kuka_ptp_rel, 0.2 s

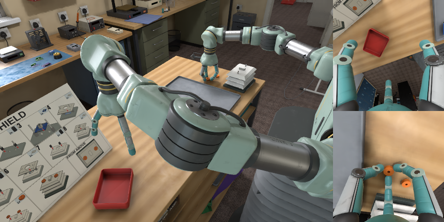R joints 93 40 -100 54 -116 103 -89, 620 -393 20, 0 0 -100, -33 -94 0, 26, tips 0 -21 147, 18 10 147, -18 10 147. L joints 121 37 -115 65 -105 118 -106, 579 328 220, 0 0 -100, 0 -100 0, 142, tips 0 82 147, 71 -41 147, -71 -41 147. Torso joints 304. Base. Camera 207 631 655, 45 -64 -62, -84 -54 -5

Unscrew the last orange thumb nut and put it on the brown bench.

R: PTP_REL {A1 3.27, A2 1.93, A3 -0.56, A4 3.65, A5 -0.75, A6 2.70, A7 3.48}
R: GRIP(39.5)
R: SET_thumb({thumb_x 0.0, thumb_y -5.7, thumb_z -0.1})
R: SET_index({index_x 4.5, index_y 2.3, index_z -0.1})
R: SET_middle({middle_x -3.9, middle_y 2.4, middle_z 0.0})
L: PTP_REL {A1 0.05, A2 0.05, A3 0.02, A4 0.13, A5 -0.01, A6 0.00, A7 0.08}
